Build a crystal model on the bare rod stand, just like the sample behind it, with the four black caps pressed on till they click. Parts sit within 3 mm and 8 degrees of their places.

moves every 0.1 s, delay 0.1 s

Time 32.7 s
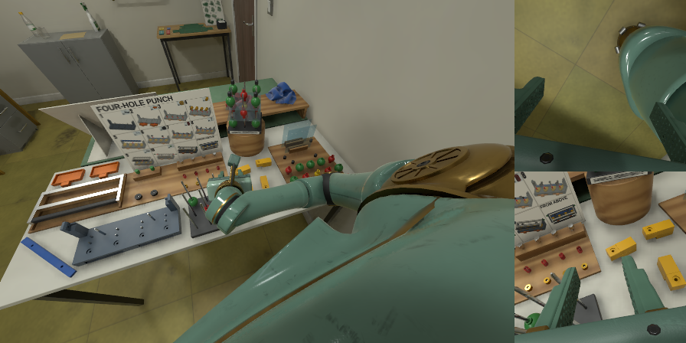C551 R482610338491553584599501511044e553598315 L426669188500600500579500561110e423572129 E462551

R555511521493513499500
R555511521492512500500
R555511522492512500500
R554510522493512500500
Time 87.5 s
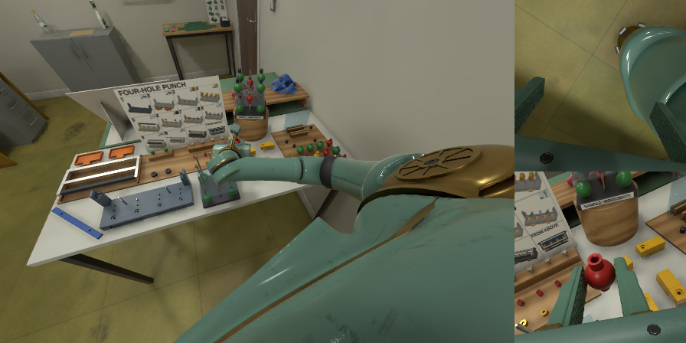C551 R479606369502541591600500498029e551591323 L426669188500600500579500561110e423572129 E462551

R451493473500489501500e466502496
R451493473500490501500e466500496
R453495473500490500500
R456498475500490500500
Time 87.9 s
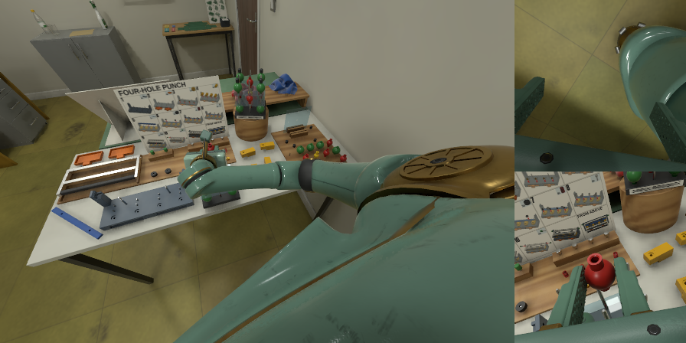C551 R458604358489541591599500512029e536592321 L426669188500600500579500561110e423572129 E462551

R470507483500493500500
R486515492500496500500
R497512497
hold
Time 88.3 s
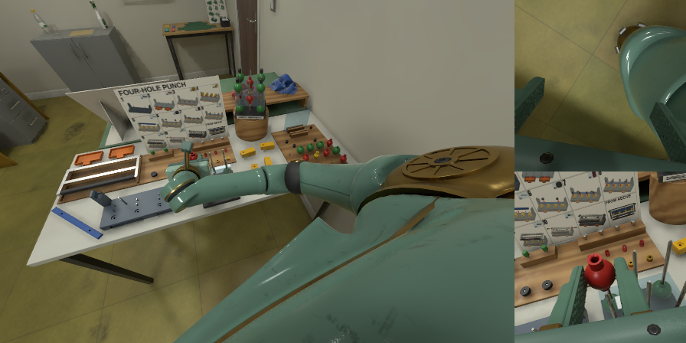C551 R447607352481541589598499521029e527592319 L426669188500600500579500561110e424572129 E462551

R501500500
hold
hold
R500501499
R500503498
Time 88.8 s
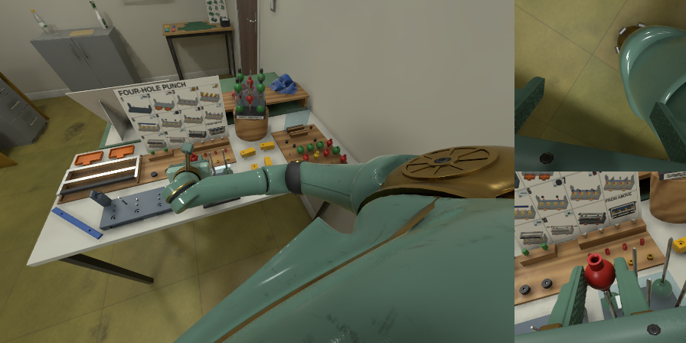C551 R447608352481541589598500521029e528592319 L426669188500600500579500561110e423572129 E462551

R500504498
R500505499
R500506500
R500506500
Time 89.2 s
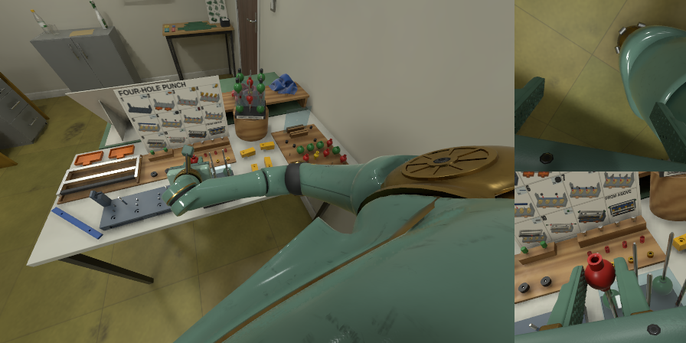C551 R447610351481541589598500521029e528592318 L426669188500600500579500561110e423572129 E462551

R501503500
hold
hold
R500512500
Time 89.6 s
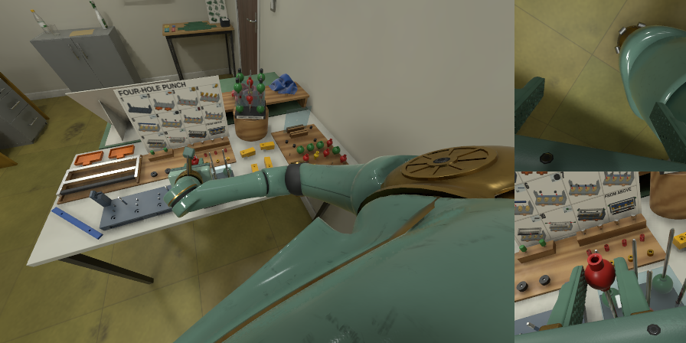C551 R447611351481541589598500521029e528593318 L426669188500600500579500561110e423572129 E462551

R499525500
R499535500
R500540500
R500537499e498502497
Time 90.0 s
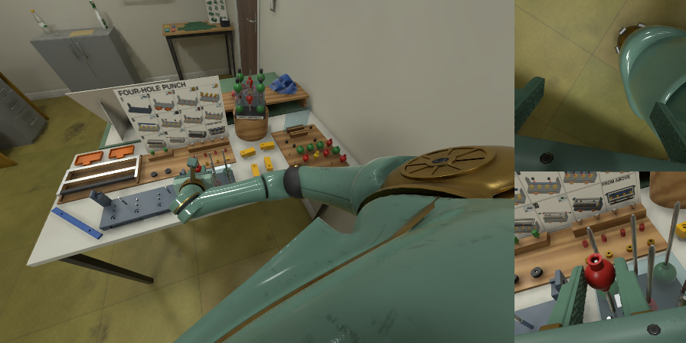C551 R447623351481540589598500521029e527594317 L426669188500600500579500561110e423572129 E462551

R500530499
R500522500
R500515500499500500515
R500507500
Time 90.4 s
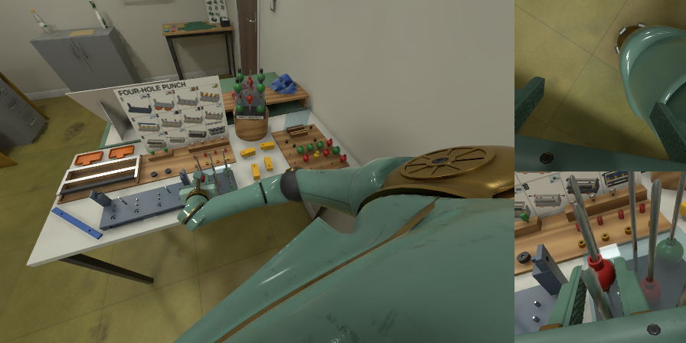C551 R447635351481540589598500521032e526595315 L426669188500600500579500561110e423572129 E462551

hold
hold
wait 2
R500485500
R501470499
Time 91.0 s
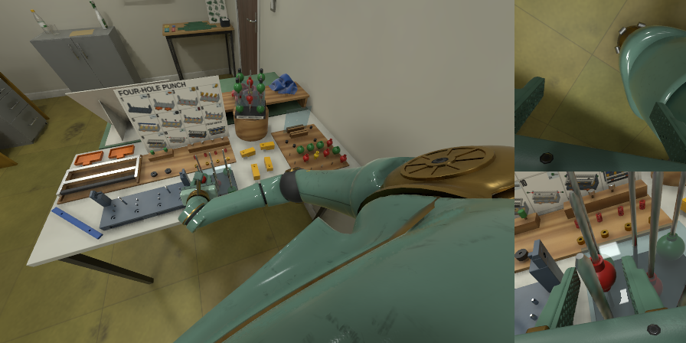C551 R447636351481541589598500521044e526595315 L426669188500600500579500561110e423572129 E462551

R501457500
R501450500
R502446501500500500500e502492509
R507451503498500500503
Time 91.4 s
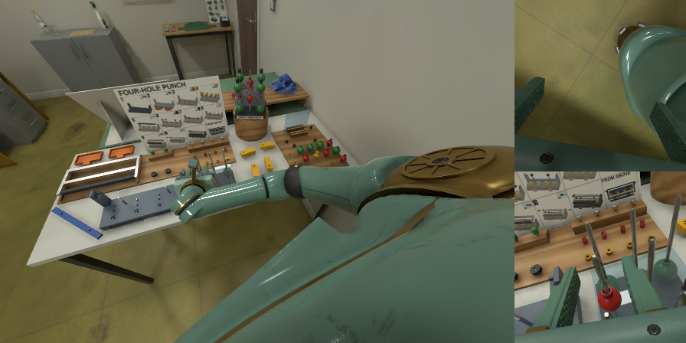C551 R447619351481541589598500521044e528594317 L426669188500600500579500561110e423572129 E462551

R523470510494501499500
R539491516489501497495
R548503519487501497500
R550507520486501497500
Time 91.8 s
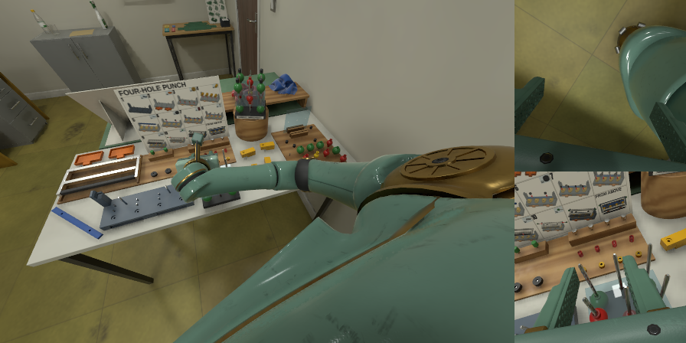C551 R456606355482550585598500521042e536592322 L426669188500600500579500561110e424572129 E462551

R550508520485501496500e548486513
R550508519485501496500
R551508519485501497500
R550508518485501497497
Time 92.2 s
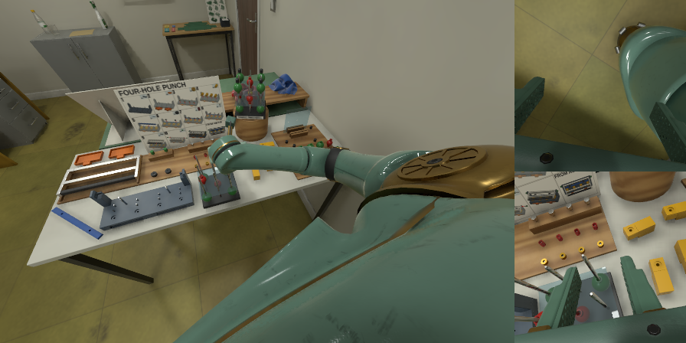C551 R477609363485567572598500520042e556586327 L426669188500600500579500561110e424572129 E462551

R550508518486501497507
R550508518486500497500
R550508518485500496500
R549507518485501496500
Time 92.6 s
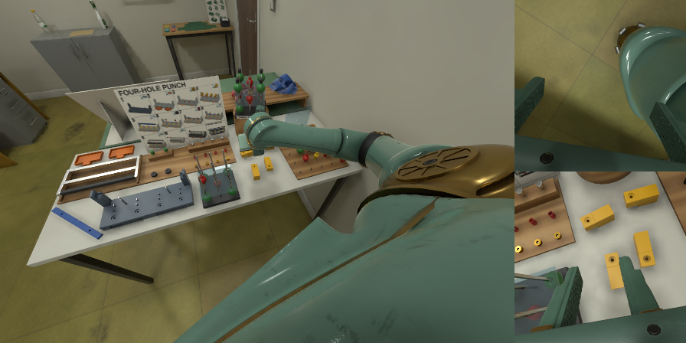C551 R499613370488582556598501520039e577575328 L426669188500600500579500561110e424572129 E462551

R550507518485501497500
R550506518485501497500
R551506518485500497500
R551506518486500497500
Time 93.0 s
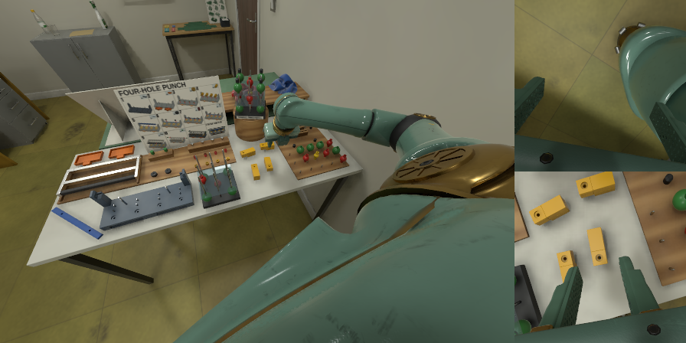C551 R520616378493593537598500519039e590562327 L426669188500600500579500561110e423572129 E462551

R550506518486501497500
R550505518485501497500
R549506518485500497500
R547510517487500497500
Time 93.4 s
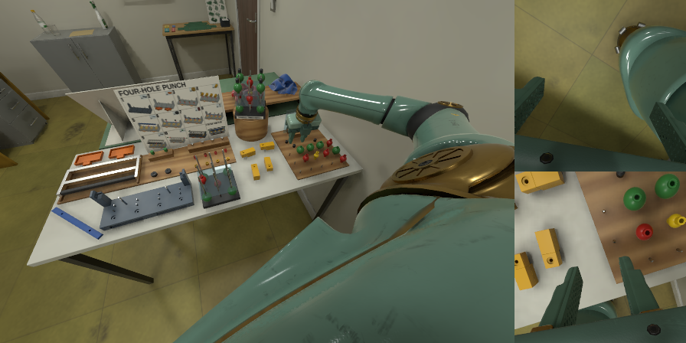C551 R542619386497599516598500518039e594556326 L426669188500600500579500561110e423572129 E462551

R534525511490500498500
R520537506494500498500
R509536503
R503526501
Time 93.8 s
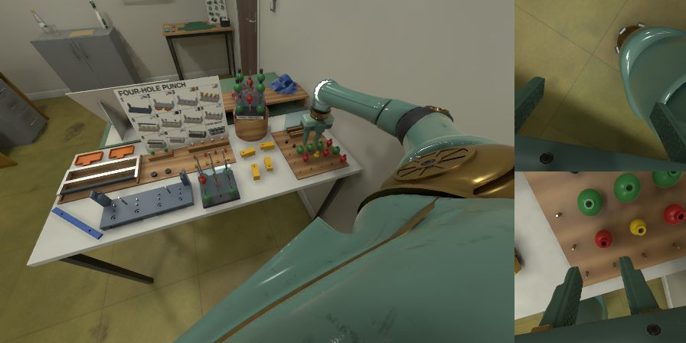C551 R557629391499600500598501518039e590561327 L426669188500600500579500561110e423572129 E462551

R500514500
hold
hold
hold
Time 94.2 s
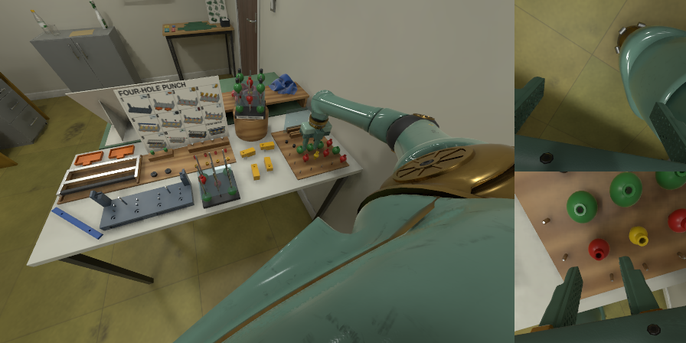C551 R558636391500600500598500518039e588564328 L426669188500600500579500561110e423572129 E462551

R500509499
R499519499
R499528500
R499530501
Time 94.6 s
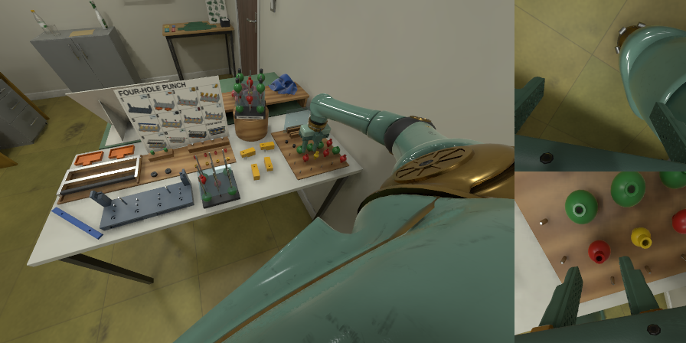C551 R558640391500600500598500518039e587566327 L426669188500600500579500561110e423572129 E462551

R500525500
R500517499
R500508500
R500504500
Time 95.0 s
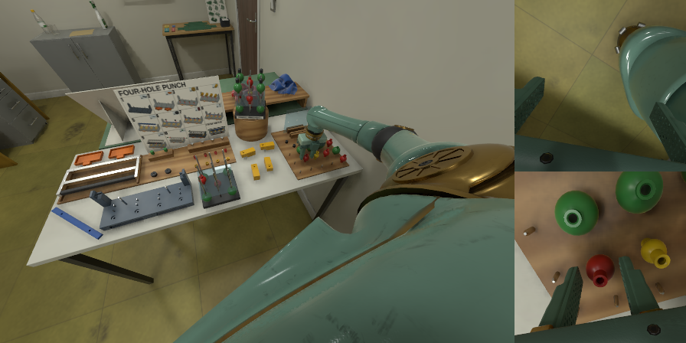C551 R558651391500600500598500518039e582572327 L426669188500600500579500561110e423572129 E462551

hold
R500500500
hold
R500499500500500500482
hold
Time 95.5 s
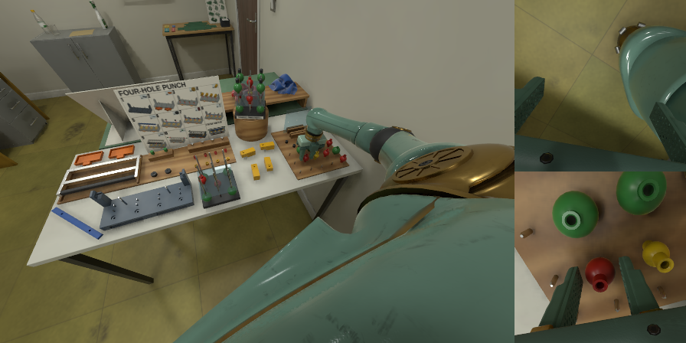C551 R558652391500600500598500518039e581572327 L426669188500600500579500561110e423572129 E462551

hold
hold
hold
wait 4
R500500500500501500490
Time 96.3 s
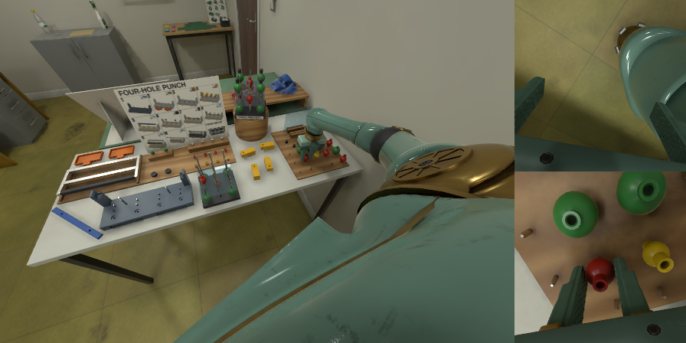C551 R558652391500600500598500518029e581572327 L426669188500600500579500561110e423572129 E462551

hold
hold
R500485499
R499468499
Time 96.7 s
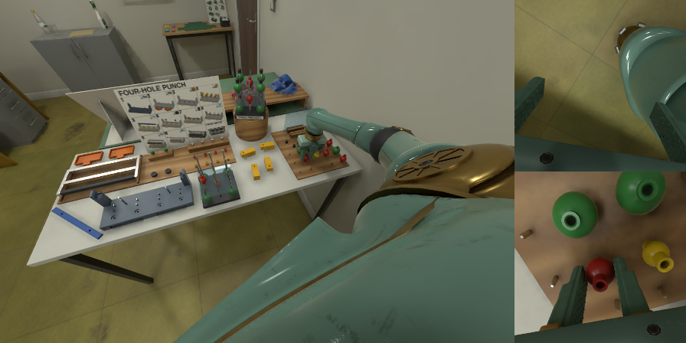C551 R558651391500600500599500517029e581572327 L426669188500600500579500561110e423572129 E462551

R498454499
R495449498
R482455495
R467466491
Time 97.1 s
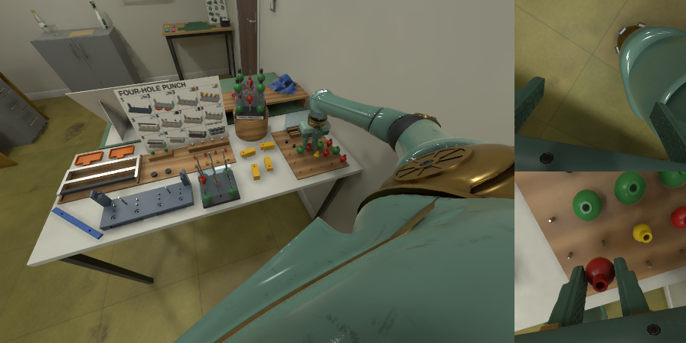C551 R556632391500600501599500517029e588564327 L426669188500600500579500561110e423572129 E462551

R455476489
R449483487
R446486486
R447486485
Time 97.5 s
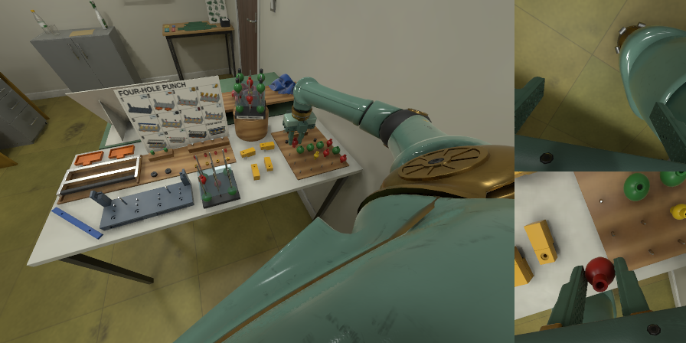C551 R536623386500600500599500517029e584563330 L426669188500600500579500561110e424572129 E462551

R448486485
R447486486
R447486487
R447487486
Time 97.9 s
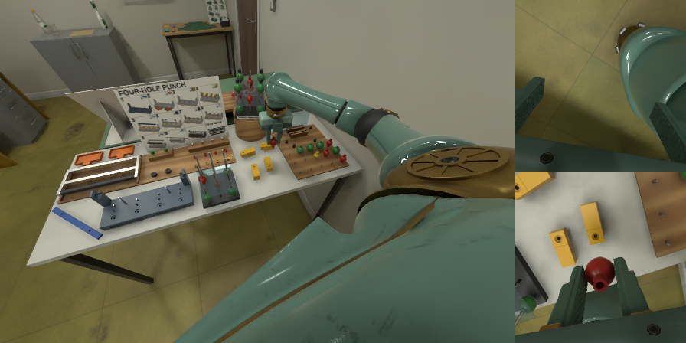C551 R513617380500600500599500517029e572566335 L426669188500600500579500561110e423572129 E462551

R447487485
R448488485
R448488486
R448487486
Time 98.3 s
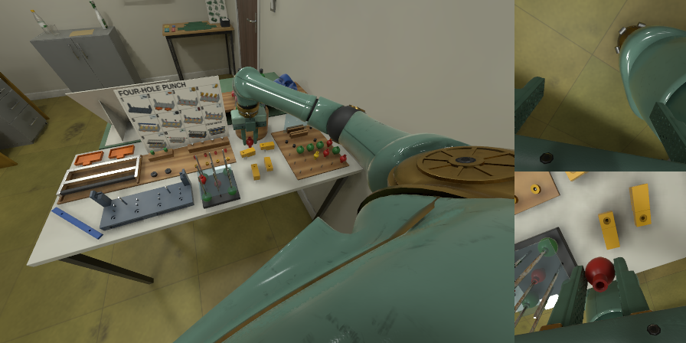C551 R490611374500600500599500517029e555566339 L426669188500600500579500561110e424572129 E462551

R448486486
R449486487
R449488487
R452491487
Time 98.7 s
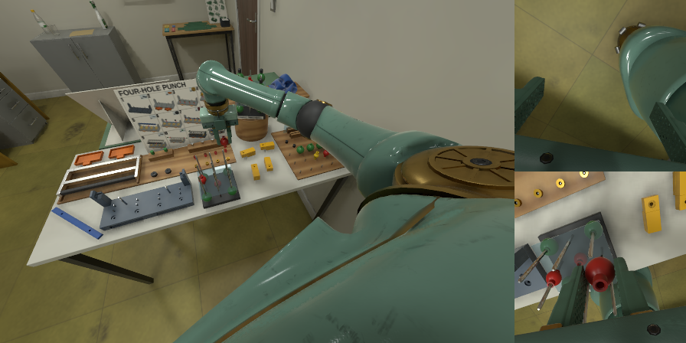C551 R468606368500600500599500517029e535563340 L426669188500600500579500561110e424572129 E462551

R467502491500501501500
R484513496
R496512499
hold
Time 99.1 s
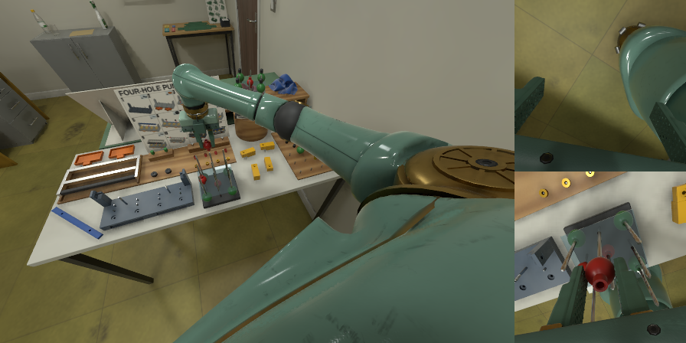C551 R456608365500600499599500516029e521561337 L426669188500600500579500561110e424572129 E462551

hold
R500500500
hold
hold
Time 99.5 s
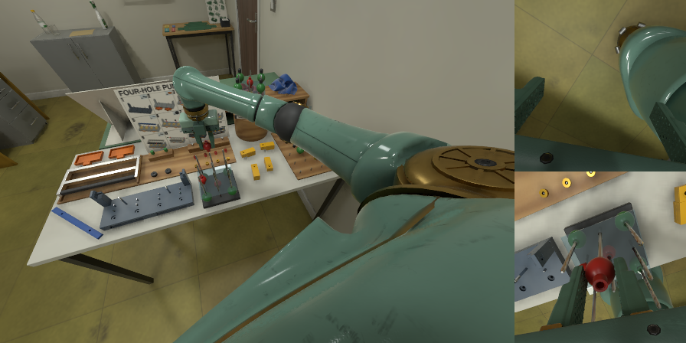C551 R456608365500600500599500516029e521562337 L426669188500600500579500561110e424572129 E462551

R500501500
R500502501
R500504500
R501504500
R501505500
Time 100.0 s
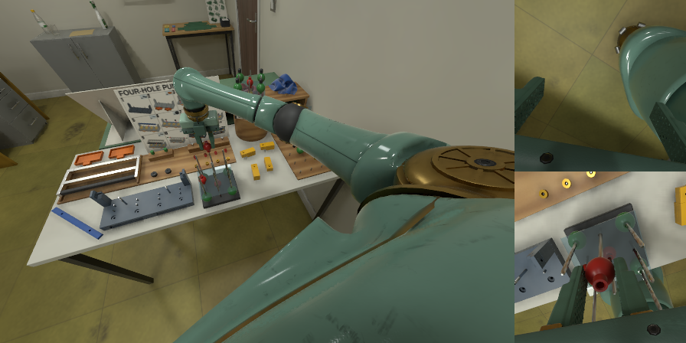C551 R455609365500600499599500516029e521563336 L426669188500600500579500561110e424572129 E462551

R501504500
R500503499
hold
R500500500
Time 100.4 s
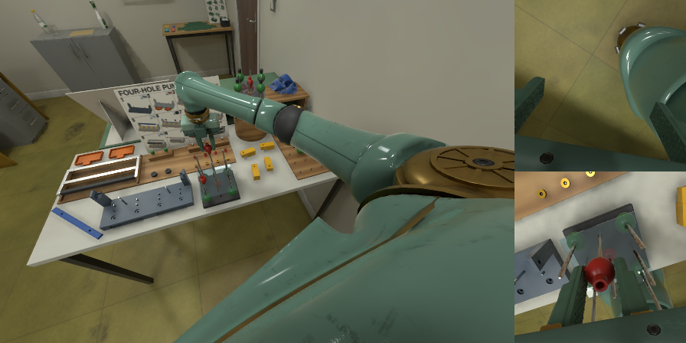C551 R456611365500600500599500516029e521564336 L426669188500600500579500561110e424572129 E462551

hold
R500502500
R500513500
R500526500
R500535500
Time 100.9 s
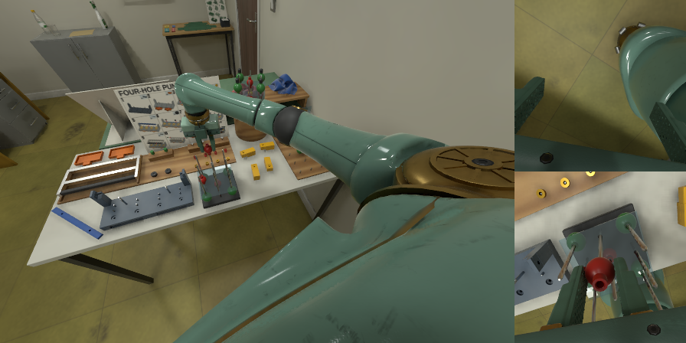C551 R455614365500600499599500516029e521565335 L426669188500600500579500561110e423572129 E462551

R500539500
R500536500
R501528500
R500520500
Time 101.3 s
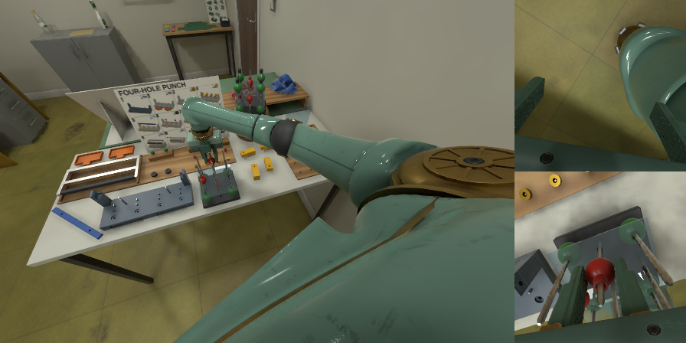C551 R456629365500600499599500516029e519571332 L426669188500600500579500561110e424572129 E462551

R500513500501500500515
R500506500
hold
hold
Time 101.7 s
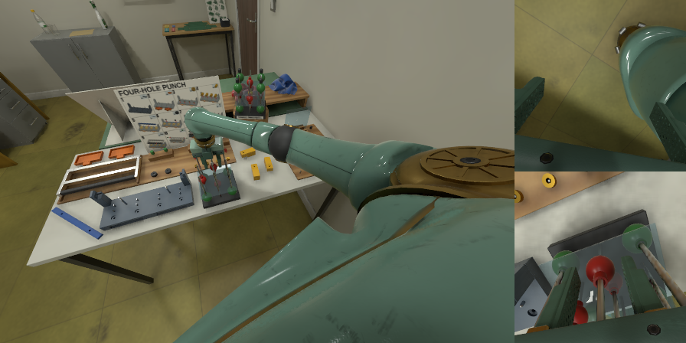C551 R456635365500600500599500516043e518573330 L426669188500600500579500561110e424572129 E462551

hold
R501500500
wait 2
R500497500
R500485500
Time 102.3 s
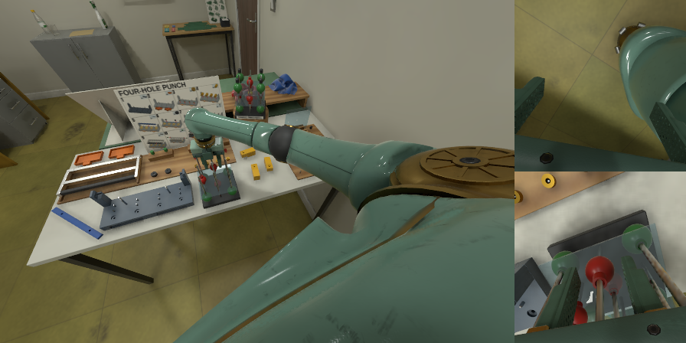C551 R456636365500600500599500516043e518573330 L426669188500600500579500561110e424572129 E462551

R500470500
R501457500
R501450500
R505448501500500500500
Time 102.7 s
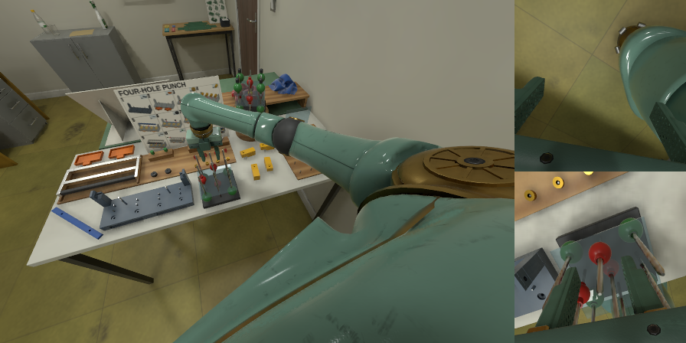C551 R456622365500600500599500516043e521570333 L426669188500600500579500561110e423572129 E462551

R511453503502500500500
R528475509507501501500
R544498513511503501503
R552511515512503501500
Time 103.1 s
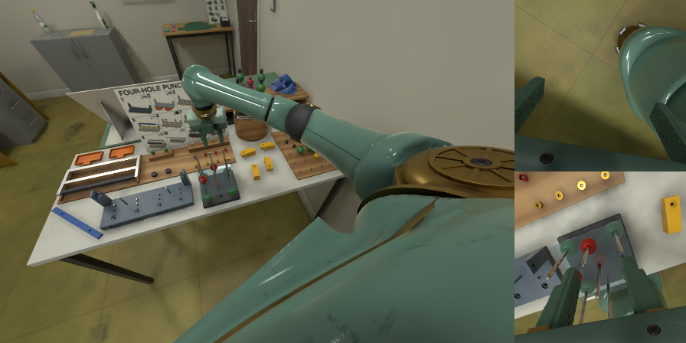C551 R464607368498600508599501515044e529564338 L426669188500600500579500561110e424572129 E462551

R553514516512503501495
R552514515512503501500
R551514515513503502500
R551513515513503501500
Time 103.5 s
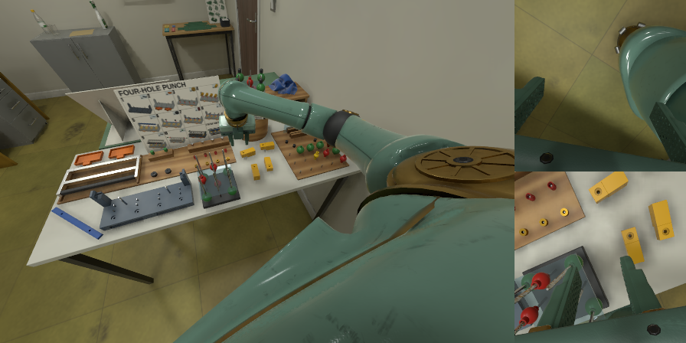C551 R486612375497596527599500510041e553568338 L426669188500600500579500561110e424572129 E462551

R551513516513503501500
R551513515513503501500
R551513515513503501503
R551513515513503500500
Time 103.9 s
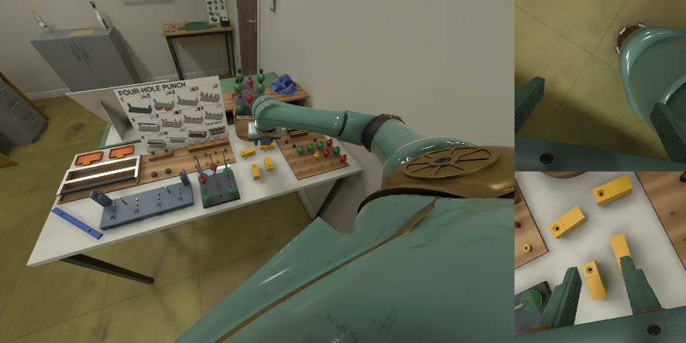C551 R508618381497589546600501506041e575568333 L426669188500600500579500561110e423572129 E462551

R552513515513503500495
R552512514513502501500
R552512513513502501500
R551512513513503500500
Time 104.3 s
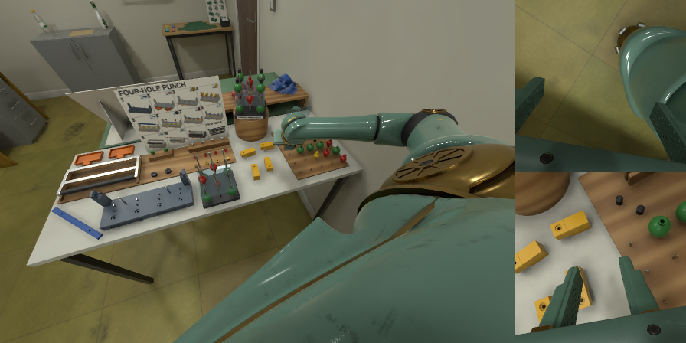C551 R531624388498578562600500502039e593560326 L426669188500600500579500561110e423572129 E462551

R550512514513503500500
R551512515514503500500
R552512514514503500500
R553511514514503499500
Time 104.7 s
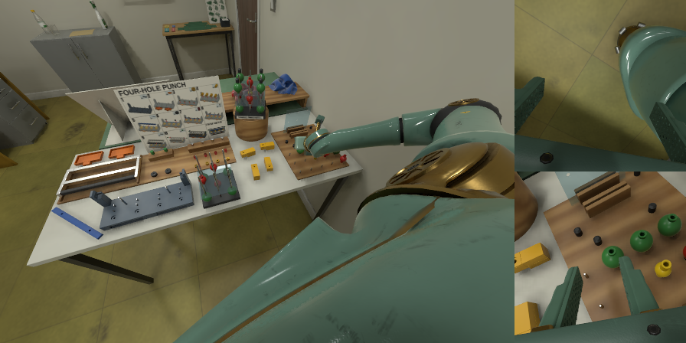C551 R553629393501565576600501498039e601552321 L426669188500600500579500561110e423572129 E462551

R552510514513503499500
R550510513513503499500
R548509512513503499500
R538508509510502499500
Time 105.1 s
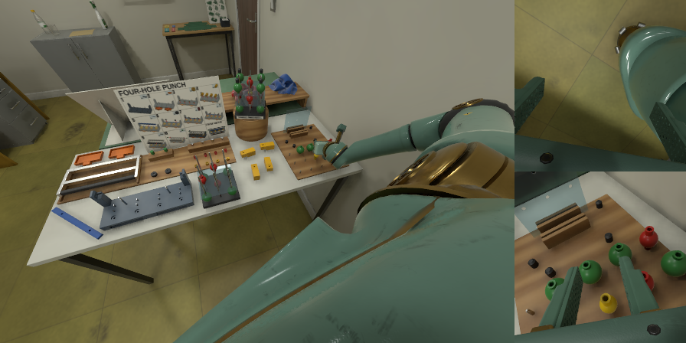C551 R575634399505549587600500494039e604551319 L426669188500600500579500561110e423572129 E462551

R525505506507502500500
R512502503504501500500
hold
hold
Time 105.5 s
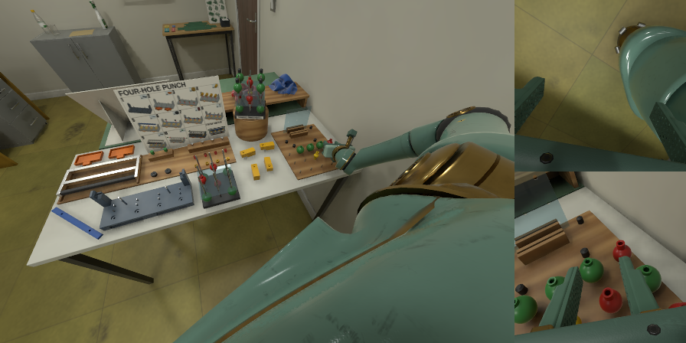C551 R584636401507541591600501492039e604554317 L426669188500600500579500561110e423572129 E462551

hold
hold
R500509501
R500519501
R500527501
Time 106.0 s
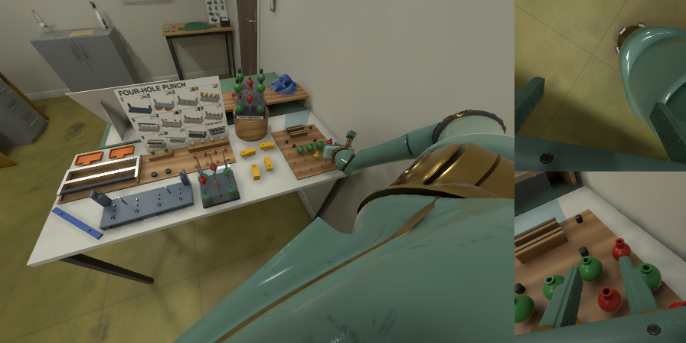C551 R584639402507541591600500492039e604555317 L426669188500600500579500561110e423572129 E462551

R500529500
R500524499
R500516499
R500509500
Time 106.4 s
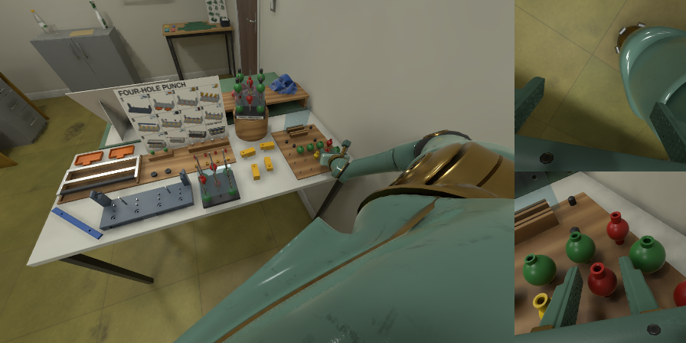C551 R584649402507541591600501492039e600566316 L426669188500600500579500561110e423572129 E462551

R500504500
hold
hold
R500500500500500500482
